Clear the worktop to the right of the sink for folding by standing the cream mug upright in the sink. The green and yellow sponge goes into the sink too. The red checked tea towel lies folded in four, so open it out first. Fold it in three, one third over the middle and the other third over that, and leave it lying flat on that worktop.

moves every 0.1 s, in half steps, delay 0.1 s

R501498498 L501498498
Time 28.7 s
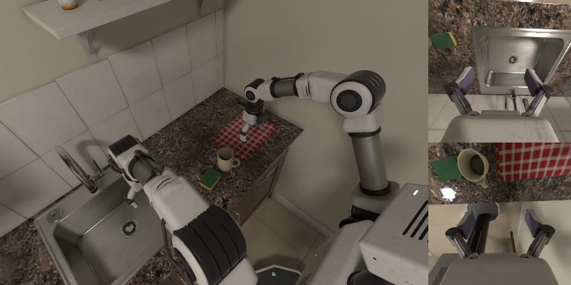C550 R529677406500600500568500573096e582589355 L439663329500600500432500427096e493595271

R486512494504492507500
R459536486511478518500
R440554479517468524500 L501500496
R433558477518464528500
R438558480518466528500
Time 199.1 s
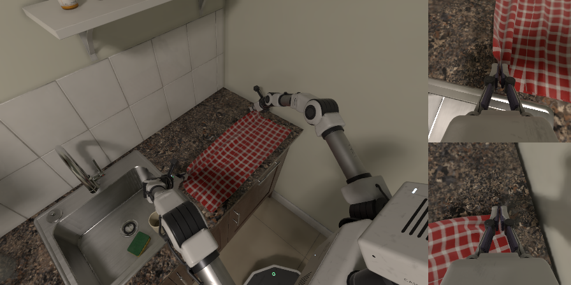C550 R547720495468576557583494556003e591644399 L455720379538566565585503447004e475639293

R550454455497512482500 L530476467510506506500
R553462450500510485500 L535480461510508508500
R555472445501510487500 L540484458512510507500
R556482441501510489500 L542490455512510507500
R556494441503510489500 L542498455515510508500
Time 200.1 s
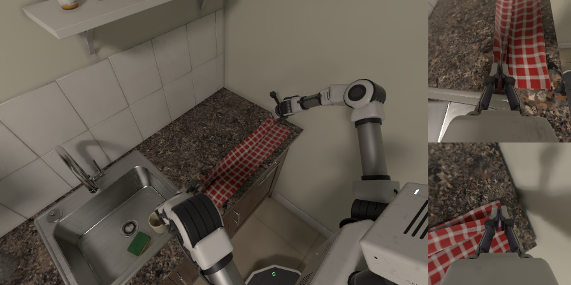C550 R571714472491576564588476541003e617621393 L472718361539557572574527438004e484622290

R521520478 L514510484503504503500
R513510486504502499500 L509504489
R506502492
R502498493499500498500 L501500496
hold
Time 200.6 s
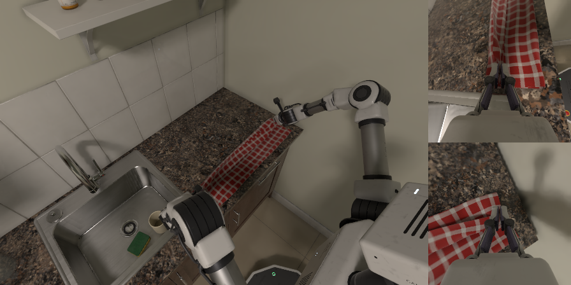C550 R575718468493574567589474538003e622623393 L475720359540557572572529437004e484622291

hold
hold
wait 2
R508506490500502500500 L504506493499500498500
R516514481 L509512489497500497500
R519518480502502499500 L511516489495500495500
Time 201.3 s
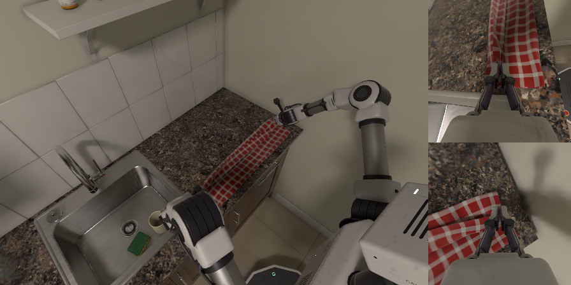C550 R576719467494575566589474538003e623623393 L475721358540557572572528437004e484622291

R520516482 L511514489495500495500
R516518483502502499500 L509516489494500493500
R512514484504502501500 L508514490494500493520
L506510490
L506502490499500498540
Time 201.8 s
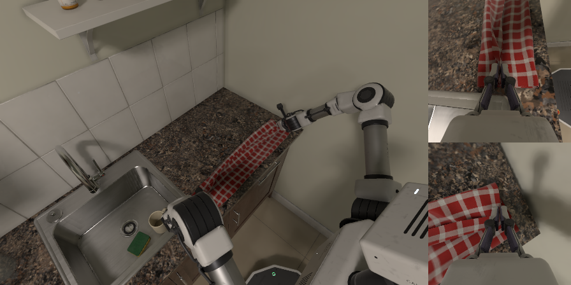C550 R580723464494573568589473536003e627626394 L478725356543558569574521436011e484624292

L506498492500500500528
L506498492500500500520
L506498492
L506498492
hold
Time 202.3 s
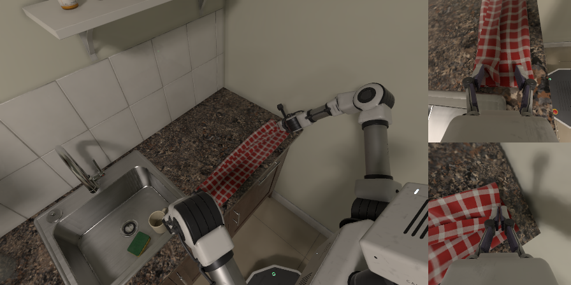C550 R580723464494573568589473536003e628627394 L479725355543558569574521436062e484624292

R501498496
hold
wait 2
L496498501491498490490
L491496505484496481472
L488496508483496478500
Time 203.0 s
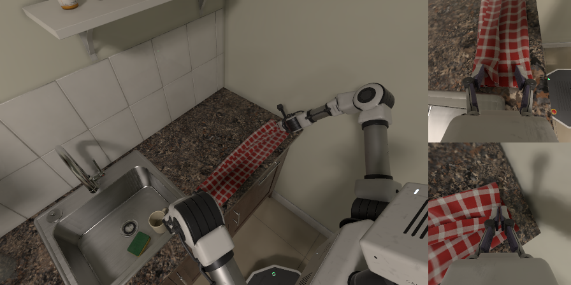C550 R580724464494573568589473536003e628627394 L479725355544559568575518436062e484624292

L488498508484498480467
L488500508490498486500
L490500507496498495477
L493500504
L497498503
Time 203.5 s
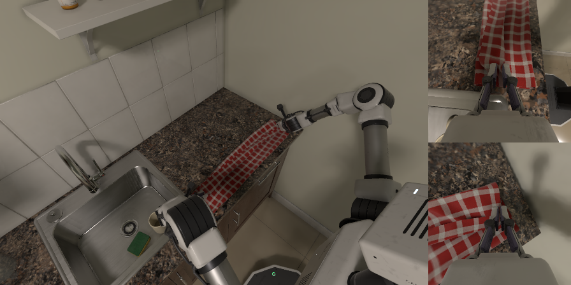C550 R580724464494573568589473536003e628627394 L476725358551559562577500437003e480628292

hold
hold
hold
L506492490500502500500
L510484485500504500500
L514482482502506499500
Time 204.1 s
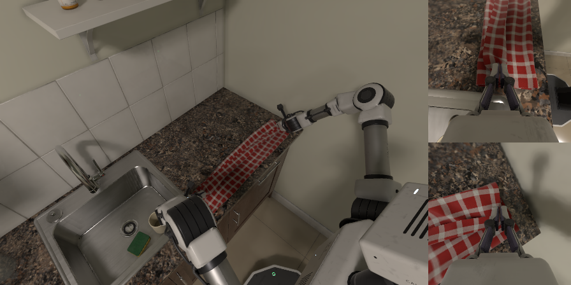C550 R580724464494573568589473536003e628627394 L476725358551559562577500436002e480628292

L517484479501506498500
L518490476501508498500
L518492476501508498500
L512494484502506499500
L506496492
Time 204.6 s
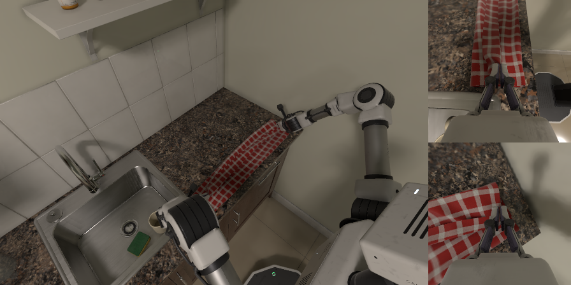C550 R580724464494573568589473536003e628627394 L480722353555558560574500432002e481624290

hold
hold
hold
L488484510498496501500
L476470525496492501500
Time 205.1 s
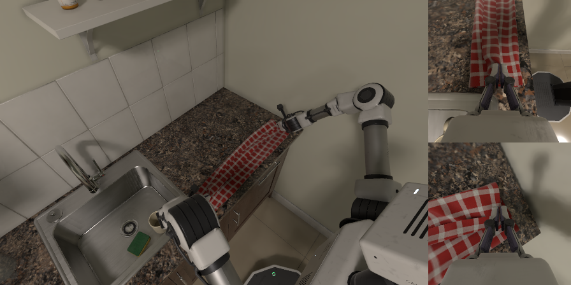C550 R580724464494573568589473536003e628627394 L481721353556558560573500432002e482624290

L468462534497490503500
L468466534497490505500
L466474536497490503500
L463482537497490503500
L463490537499490502500
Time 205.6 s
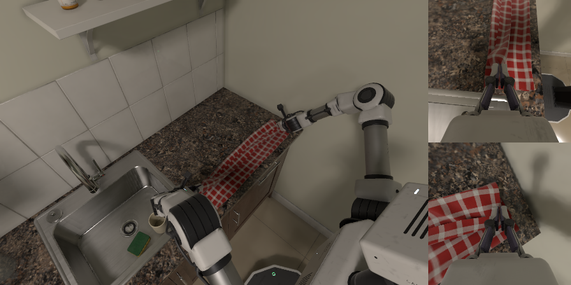C550 R580723464494573568589473536003e628627394 L472714362550561561578499437002e483622290

L467494532499490502500
L485502513501496502500
L504510493502502499500
L520520476504504499500
L526526468503506497500
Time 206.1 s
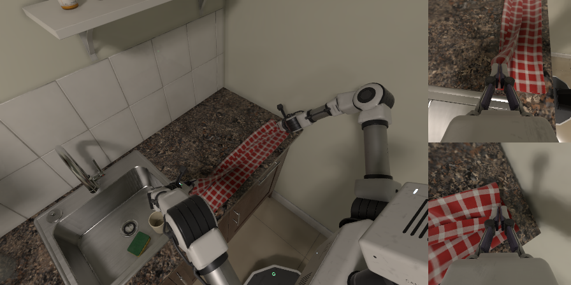C550 R580724464494573568589473536003e628627394 L468715367547562563580500440002e481625291

L524530468
L521532471
L522534475
R501498498500500500513 L521532478502500499514
R504498499 L514520484
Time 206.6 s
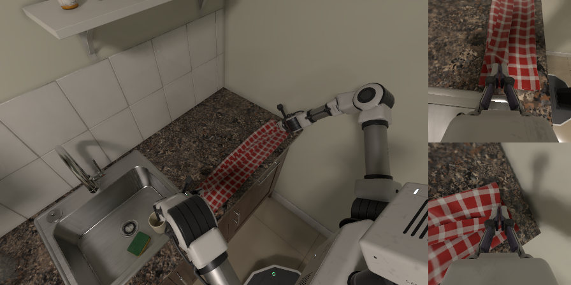C550 R580724464494573568589473536003e628627394 L474723360549561562579500438002e481626291

R507498502500500500529 L506504490500500500527
R509498504 L500492494
R511498503500500500512 L498486492
R511496501 L494472485
R506494500 L490462480
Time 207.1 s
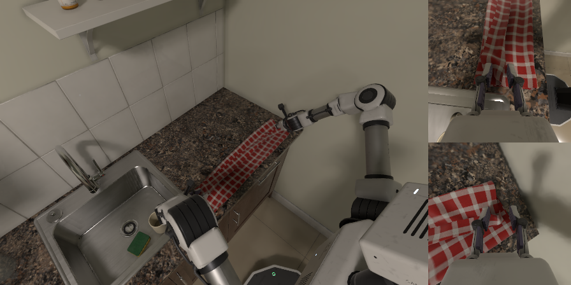C550 R582724465494573568589474536039e630628394 L475723358549560563579500438030e481626291

R504494499 L490456478
L492462479
L494472487
L498484492
L499492496
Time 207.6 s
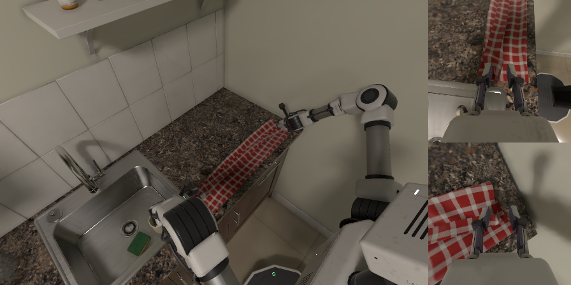C550 R582723465494573568589473536039e631628394 L473715354549560563579500438030e481619287

hold
hold
R496480499487526506506 L497500503493502496509
R490464501474552511511 L495500512485502492517
R482460503466566513500 L490502515482500488500
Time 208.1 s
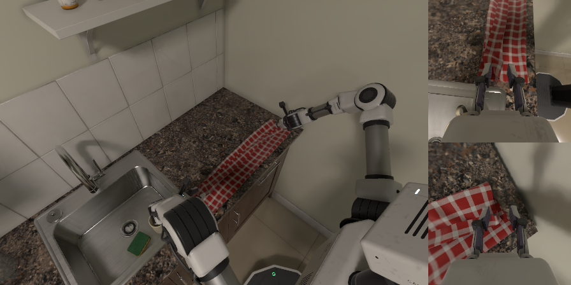C550 R582722466500577564594478527043e629627394 L473714355551562560578497438039e480619287

R482468503466570512505 L490502517482500488506
R487478504470570504500 L494502516485500490500
R490488503470572498504 L497500519488500493505
R492498502472572495500 L495502520490498492500
R490502503472570495504 L493502521490498492505
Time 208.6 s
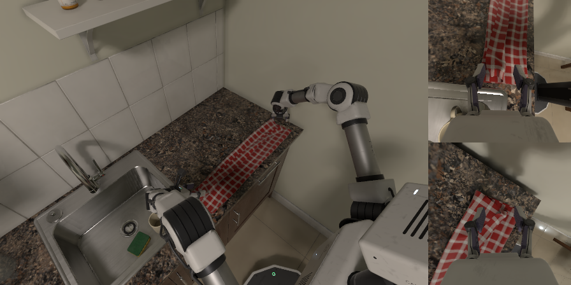C550 R579716468527591533594482472058e604623393 L471715360556565551577481439057e479625289

R490502503474564495500 L493504519490498492500
R492500500478558494500 L494502516492500494500
R495500497484540496500 L496500507495500495500
R497500497491524496500 L500498500
L501498496
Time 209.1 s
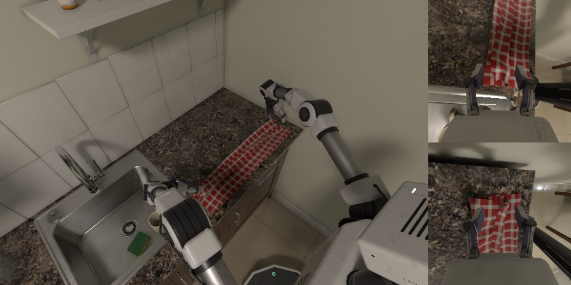C550 R576717469538592498571470436062e585647398 L469716365560565546576472442062e477631292

hold
hold
hold
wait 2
R502496493
R504496491
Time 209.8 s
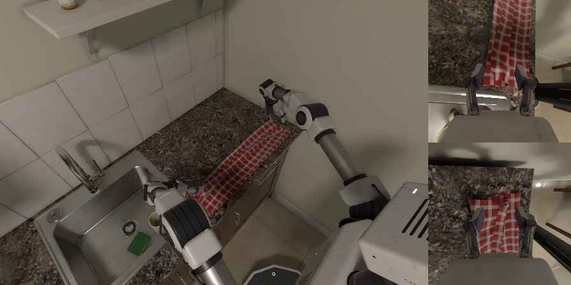C550 R577717469539592497570469435062e584648398 L469716365560565547576472442062e477631292

hold
hold
hold
R505504486500502500503 L508508498502500499507
R509510479500502500505 L516516498504500499515
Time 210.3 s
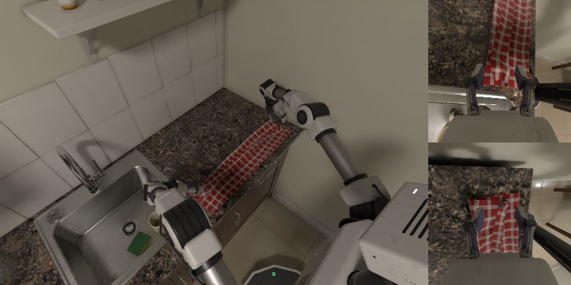C550 R577717469539592497569469435062e584647398 L469716365560565547576472442062e477631292

R510512475 L522522496
R509514473501500502503 L522520496503500497510
R510514475 L520520497
R508514477500500500500 L518520497503502497500
R507514481 L512518497
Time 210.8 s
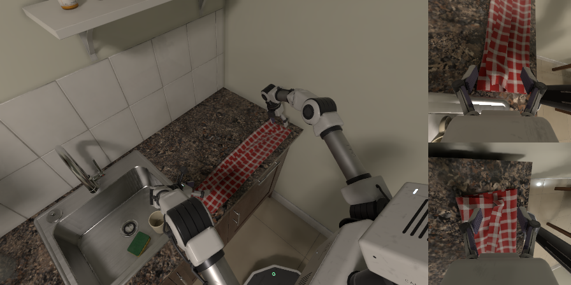C550 R579722464538592497569469435070e588641398 L474722365561563548576473441084e478633293

R505514486 L507516496
R504514491 L503514497
R506514492 L503512495
R508512492 L504510493
R509508489 L508508490
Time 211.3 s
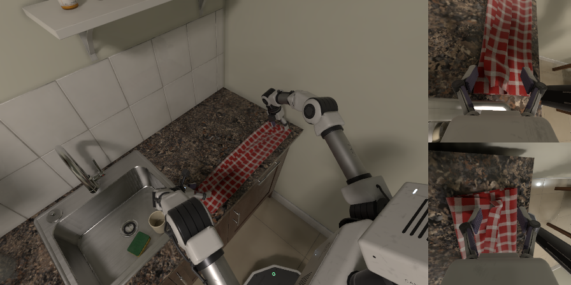C550 R580726462539592497569469435070e589641398 L475726365562562548575472440084e478636295

R510502485 L511504487
R512500484 L513498486
R514496484 L514494484
R514496484 L514492484
hold
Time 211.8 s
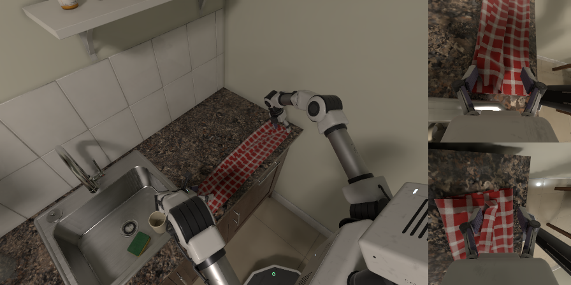C550 R583727459538592497569469435070e592638398 L478727362561562548575473440084e480635295

hold
L501500498500500500500
hold
L501498496
R503496495
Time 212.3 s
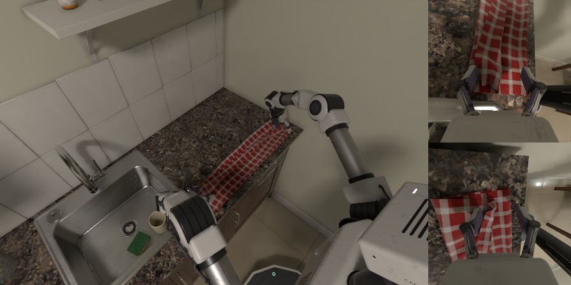C550 R584727458538592497569469435070e593637398 L479726361561562548575473440084e480633295

hold
L501496496
hold
hold
hold
R506496492 L496498501
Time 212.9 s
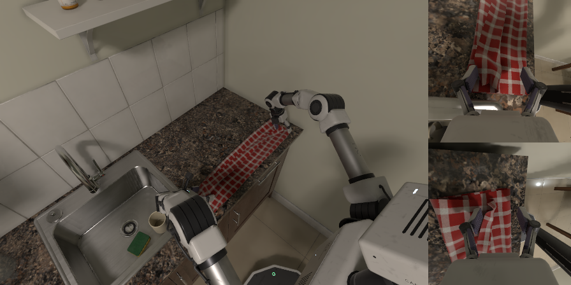C550 R584727458538592497569469435070e593637398 L479726361561562548575473440084e480633294

R511496489 L491500507
R513494486 L490500509
R513492486 L491500511
R511490489 L492500510
R510488491 L495500512
